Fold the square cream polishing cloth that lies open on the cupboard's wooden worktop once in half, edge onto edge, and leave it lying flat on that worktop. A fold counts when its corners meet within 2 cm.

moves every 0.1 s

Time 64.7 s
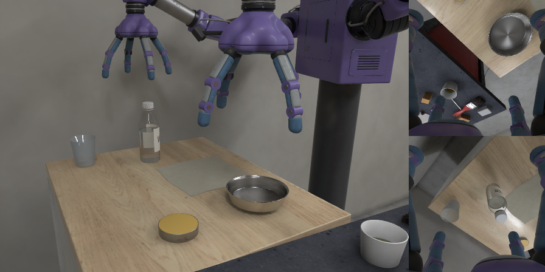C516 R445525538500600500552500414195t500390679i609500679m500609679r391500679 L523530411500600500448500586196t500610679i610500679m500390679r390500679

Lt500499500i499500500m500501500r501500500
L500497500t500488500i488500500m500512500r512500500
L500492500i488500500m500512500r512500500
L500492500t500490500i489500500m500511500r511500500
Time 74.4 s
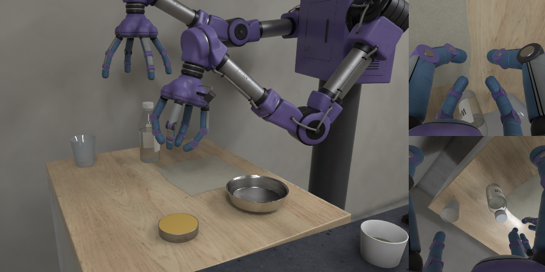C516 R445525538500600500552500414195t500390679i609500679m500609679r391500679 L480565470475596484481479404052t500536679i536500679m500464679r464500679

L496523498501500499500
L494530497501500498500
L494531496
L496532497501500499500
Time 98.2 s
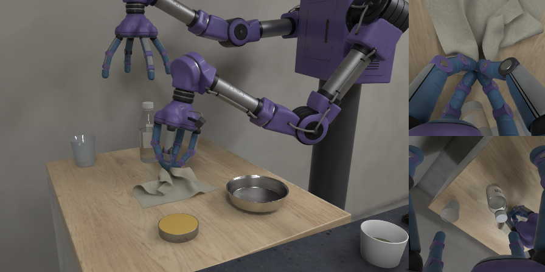C516 R445525539500600500552500414195t500390679i609500679m500609679r391500679 L475584478479597486481482404004t500511678i515500678m499488678r488500678

L497511506501502499500i494500497r506500497
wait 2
L500500500
Lr505500497
Lt500500499i498501498m501500499r501500499
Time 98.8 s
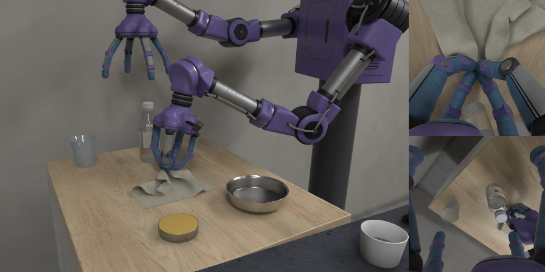C516 R445525538500600500552500414195t500390679i609500679m500609679r391500679 L474586479480597487480483404004t500511678i515499678m499488678r488500678

Lt500512501i509501500m501489501r489500501
Lt500518501i518500501m501479501r479500501
Lt500518500i520500502m500479502r478500501
Lt500514500
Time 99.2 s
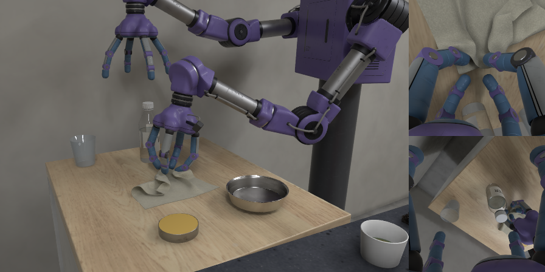C516 R445525538500600500552500414195t500390679i609500679m500609679r391500679 L474586479480597487480483404042t500529679i532500679m500468679r469500678

hold
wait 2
Lt500501500
hold
L500493500
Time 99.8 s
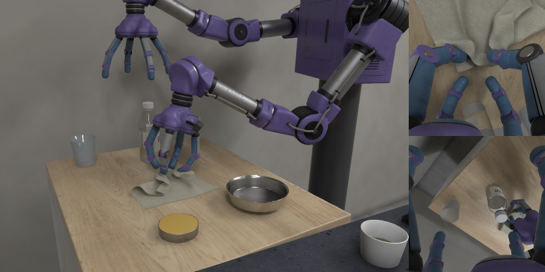C516 R445525538500600500552500414195t500390679i609500679m500609679r391500679 L474586479480597487480483404052t500536679i536500679m500465679r464500679

L500483499500500501500
L499476491499500502500
L497476481
L495481473499501501500
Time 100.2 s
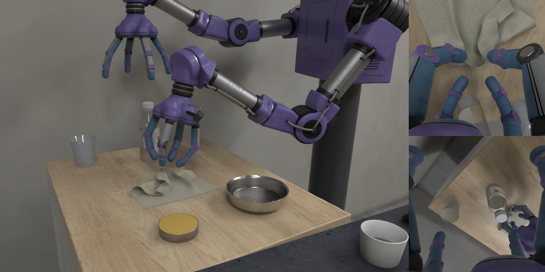C516 R445525538500600500552500414195t500390679i609500679m500609679r391500679 L474578475478596486480481404052t500536679i536500679m500464679r464500679

L494486468499501502500
L496491471
L497493478499500501500
L498496487499500501500
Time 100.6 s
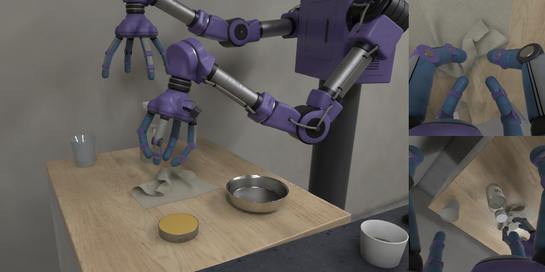C516 R445525538500600500552500414195t500390679i609500679m500609679r391500679 L472573464476596485479480404052t500536679i536500679m500465679r464500679

hold
hold
hold
L501504495501492499500t500499500i498500499m500502499
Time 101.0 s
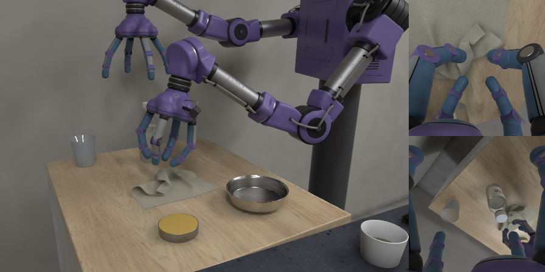C516 R445525538500600500552500414195t500390679i609500679m500609679r391500679 L472572462475596485479479404052t500536679i536500679m500464679r464500679

L501507490502485499500t500494498i491500497m500509497r507500498
L501509487502482499500t500497500i497500500m500503500r504500500
L502509487502482499500t500495498i492500497m500508497r508500497
L502509487501482498500t500501501i502500501m500498501r499500501
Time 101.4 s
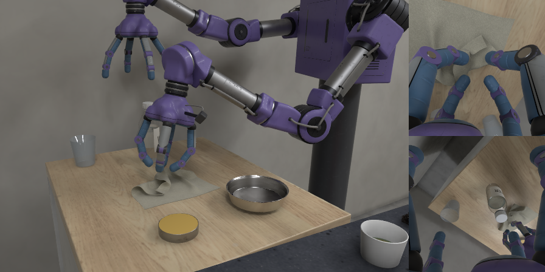C516 R445525538500600500552500414195t500390679i609500679m500609679r391500679 L473576457481597482503483402042t500531678i530500678m500470678r469500678

L501509488501482498500t500501501i502500501
L501510489501482499500r497500502
L501511489501482500500
L501512491500482500500
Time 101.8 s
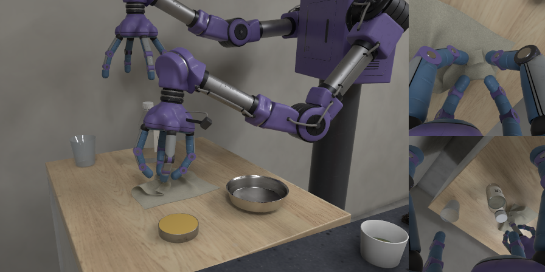C516 R445525538500600500552500414195t500390679i609500679m500609679r391500679 L473580452488597480529484406045t500533679i532500679m500468678r468500679

L501514494499482499500
L500515497499482499500
L500513499499484500500
L500508500500490500500
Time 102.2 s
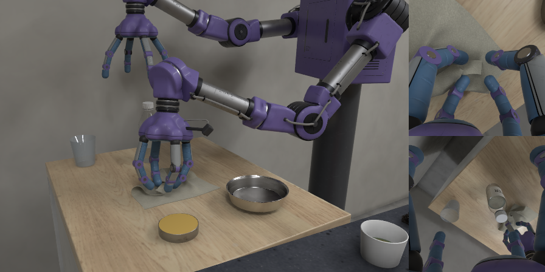C516 R445525538500600500552500414195t500390679i609500679m500609679r391500679 L474586450494597476552483417045t500533679i532500679m500468679r467500679

hold
hold
hold
hold
L500501502t500495500i496500500m500504500r505500500
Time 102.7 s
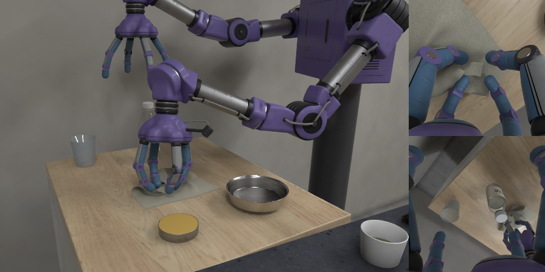C516 R445525538500600500552500414195t500390679i609500679m500609679r391500679 L474587450495597477555483418045t500533679i532500679m500468679r467500679

L501501504
L501501505t500494500i495500500m500505500r505500500
L501501505t500495500i495500500m500505500r506500500
L501502505t500495500i495500500m500505500r505500500
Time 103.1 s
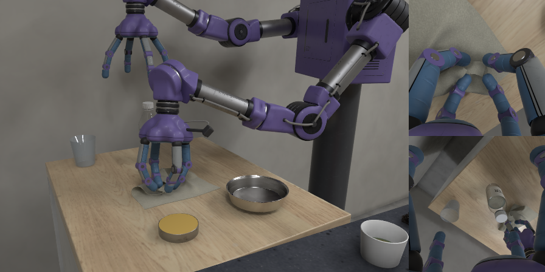C516 R445525538500600500552500414195t500390679i609500679m500609679r391500679 L474587452495597477555483418033t500526679i527500679m500473679r473500679

L501502504t500495500i495500500m500505500r506500500
L501501503t500495500i495500500m500505500r506500500
Lt500495500i495500500m500505500r506500500
Lt500494500i495500500m500505500r506500500
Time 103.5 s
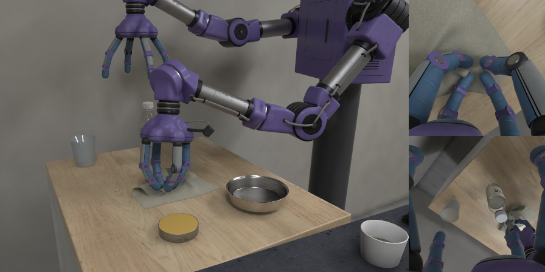C516 R445525538500600500552500414195t500390679i609500679m500609679r391500679 L475588454495597476555483418021t500519679i521500679m500479679r480500679

Lt500494500i495500500m500505500r506500500
Lt500494500i494500500m500506500r506500500
Li494500500m500506500
Lt500498499i497500499m500503499r504500498
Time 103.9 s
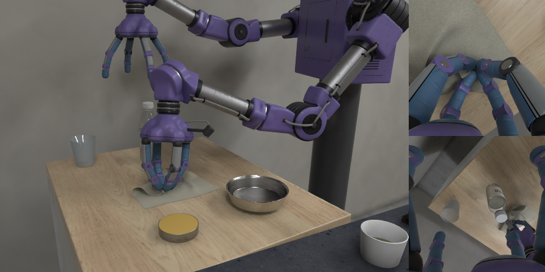C516 R445525538500600500552500414195t500390679i609500679m500609679r391500679 L475588454495597477555483418008t500512679i515500680m499485679r487500680

Li497500499m501503499r502500499
Li497500499m501503499
Lm501504500
Li496500499m501504499
hold
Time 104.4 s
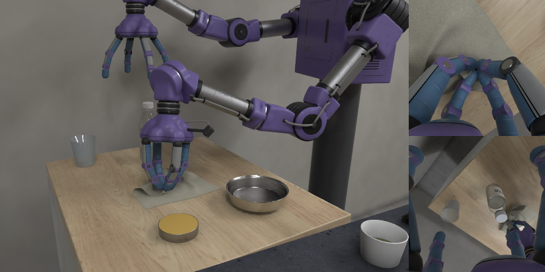C516 R445525538500600500552500414195t500390679i609500679m500609679r391500679 L475588454495597477555483418006t500512679i514501680m499487680r487500679

Li495499498
Li495498498m502504498
L498496501500502500500t500499500
L495488503500506500500
L492481505500509500500i495498497
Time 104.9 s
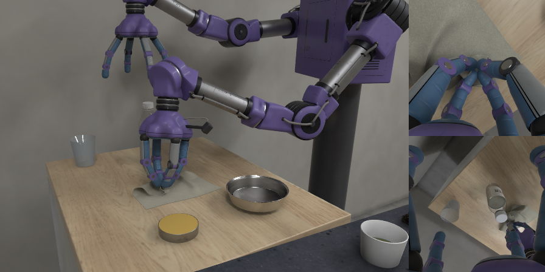C516 R445525538500600500552500414195t500390679i609500679m500609679r391500679 L473585455494597477550483415006t500512679i513501680m499487680r487500680

L490477507500510500500i494498497m502505497
L487477508500512500500m503505497
L484480510500514500500i494497497
L482485511500515500500i494497496m503505497
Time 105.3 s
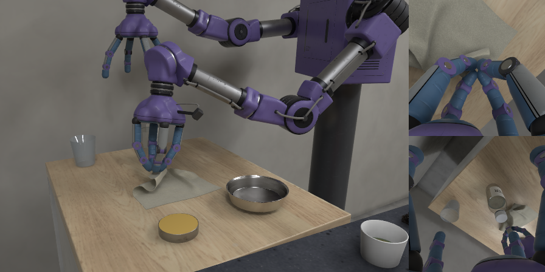C516 R445525538500600500552500414195t500390679i609500679m500609679r391500679 L467576458490597479533483407006t500512679i513501680m499487680r487500680

L480488512500515500500i493497496
L478492513500515501500
L477497514500515501500m504506497
L478502513500515501500i492497496
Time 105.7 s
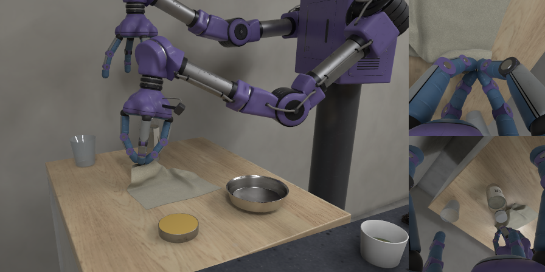C516 R445525538500600500552500414195t500390679i609500679m500609679r391500679 L457573464485597482512483402006t500512679i513501680m499487679r487500680

L478508512500514500500i492496496
L479512512500513500500
L480514511500512501500m504506496
L481516510500512502500i491496495
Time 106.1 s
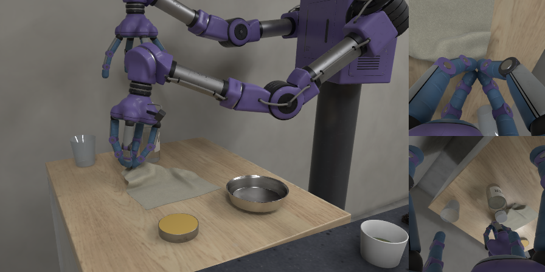C516 R445525539500600500552500414195t500390679i609500679m500609679r391500679 L448578469483597485493483402006t500512679i513500680m499487679r487500680

L480517509500510502500m505507496
L482517508500509501500
L484515507500507501500i491496495
L489511504500505501500
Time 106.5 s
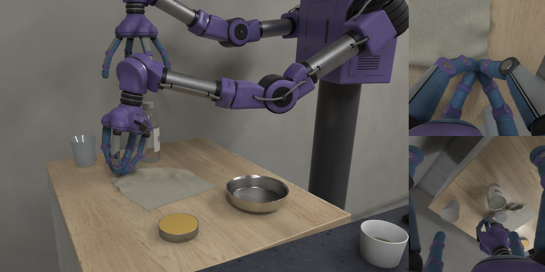C516 R445525538500600500552500414195t500390679i609500679m500609679r391500679 L441585472480597487480484403006t500512679i513500679m499487679r487500680

Li490496494m505508496
hold
L500501500m506508496
hold
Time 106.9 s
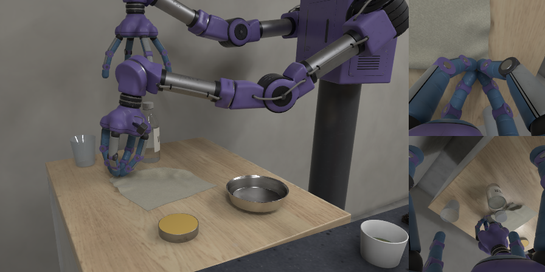C516 R445525538500600500552500414195t500390679i609500679m500609679r391500679 L440586472480597488479483404005t500512679i513500679m499487679r487500680

Li489496494m506508496
hold
hold
Lm506509496
Li488496494m507509496
Li488495494
Li488495493
Li487495493m507509495
hold
Lm507509494
Li487495492
hold
hold
Li487494492
hold
Lm508509494
Li486494492
hold
hold
Lm508510495
hold
hold
hold
Li485493491
Lm508510494
hold
Lm509510494
hold
hold
Lm509511494
hold
Li484493490
hold
hold
hold
hold
Li484492490
hold
hold
hold
Li483492490
hold
Lm509512493
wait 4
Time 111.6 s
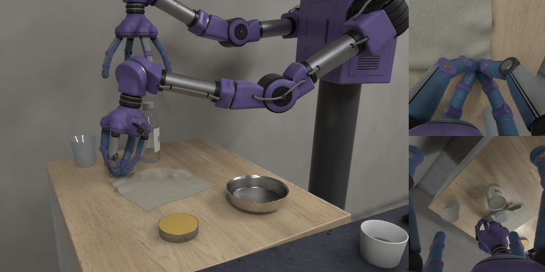C516 R445525538500600500552500414195t500390679i609500679m500609679r391500679 L440586472480597488480483404005t500512679i512500679m500488679r487500680

hold
L498492494499499500500t500508500i492492491m510503493r493500500
L496483488499498501500t500516500i507492491m510489493r481500499
L500476485499496501500t500519500i511493492m510485494
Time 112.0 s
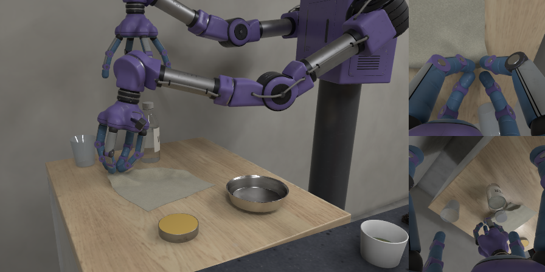C516 R445525538500600500552500414195t500390679i609500679m500609679r391500679 L439581469479597486482482403023t500524679i517496674m504481674r477500678

L507475487500496501500i512495495m508485496
L519481495499496501500i510499499m503487500
L532491504499496501500i509505506m494493505
L538497510499496501500i507506507m492497506
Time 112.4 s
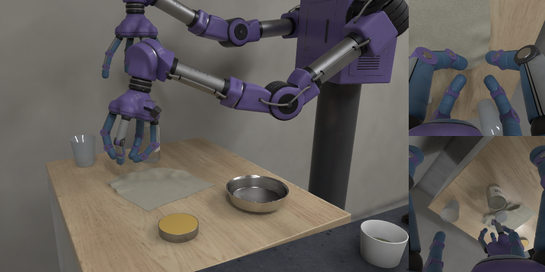C516 R445525539500600500552500414195t500390679i609500679m500609679r391500679 L449574468477596483488480403046t500533679i530496675m505467676r468500679

L538498511499496500500i504506506m493500505
L536499511500496499500
L533499510500496499500
L527499507500497500500
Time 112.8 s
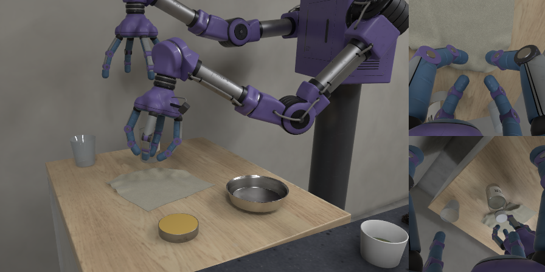C516 R445525538500600500552500414195t500390679i609500679m500609679r391500679 L464573472477595481494479402046t500533679i533500679m501467679r468500679

L520499506500498499500
L511500504
L503501502500499499500
hold
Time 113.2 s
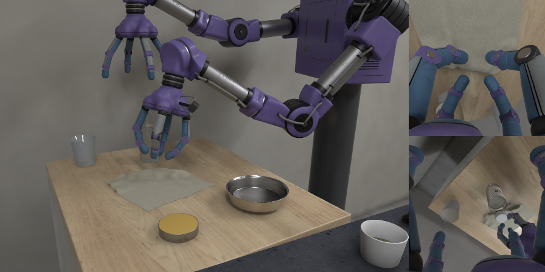C516 R445525539500600500552500414195t500390679i609500679m500609679r391500679 L468573473477595481496479402046t500533679i533500679m501467679r468500679

hold
L503505494501507498500t500494500i494500500m499506500r505500500
L506511488502514498500t500488500i488500500m499513500r511500500
L508514485502517498500t500487500i488500500m500513500r512500500
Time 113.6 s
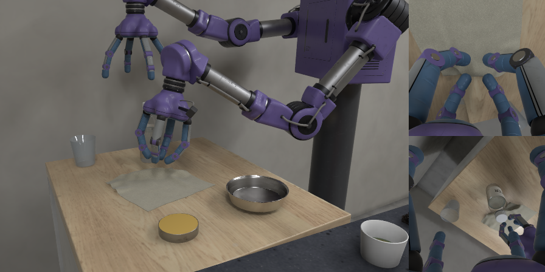C516 R445525538500600500552500414195t500390679i609500679m500609679r391500679 L469576470477596485483481403029t500524679i525500679m500475680r474500679

L507515486503517498500t500487500i487500500m500514500r512500500
L506515487503516498500t500496498i495500498m500506497r505500498
L506517488502516499500t500489494i483500491m500517490r516500491
L504518492502517500500t500497499i496500498m500505498r504500498
